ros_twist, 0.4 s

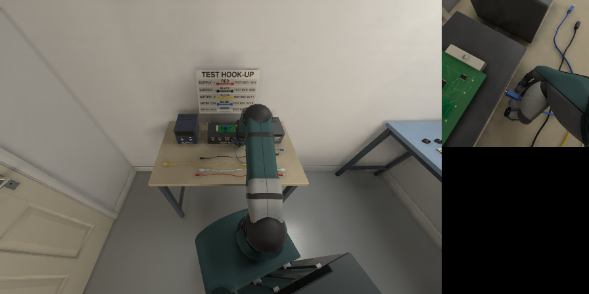R 659 -190 30, 50 44 -74, -27 -74 -62, 10, tips 17 29 107, 17 65 108, 6 43 74. Base. Head -20 50. Camera 13 147 840, 61 -22 -76, -34 -94 0

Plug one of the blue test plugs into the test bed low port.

twist: {linear: {x: 0.005, y: 0.002, z: -0.004}, angular: {x: 0.00, y: 0.00, z: 0.00}}
gripper: {position: 0.008}
thumb: {thumb_x: 0.000, thumb_y: 0.000, thumb_z: 0.000}
index: {index_x: 0.003, index_y: -0.012, index_z: 0.000}
middle: {middle_x: 0.000, middle_y: 0.000, middle_z: 0.000}
cmd_vel: {linear: {x: 0.000, y: 0.000}, angular: {z: 0.000}}
head: {pan: 0.00, tilt: 0.00}
